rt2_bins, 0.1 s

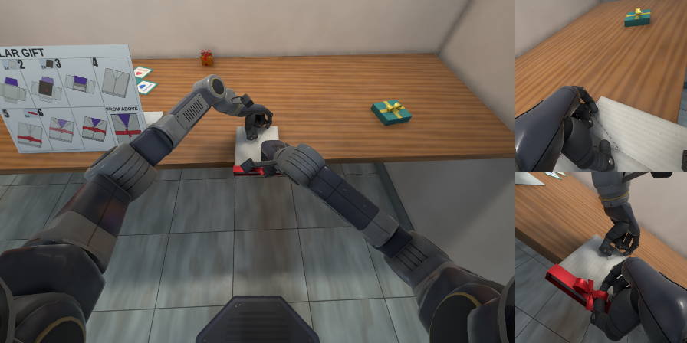R 513 -23 21, 13 17 -98, 98 16 15, 2, tips 18 34 106, 18 57 109, 6 45 63, -10 43 55, -22 42 51. L 657 -18 17, -24 -29 -93, -77 64 0, 30, tips 14 -16 108, 16 -78 108, 6 -44 74, -10 -41 66, -21 -39 60. Base. Head 0 54. Camera 107 -1 558, 59 0 -81, 0 -100 0

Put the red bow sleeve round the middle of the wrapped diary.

0 129 127 128 128 128 128 255 128 128 128 128 128 128 128 128 128 128 128 128 128 128 128 128 128 128 128 128 128 167 128 128 128 128 128 128 128 128 128 128 128 128 128 128 128 128 128 128 128 128
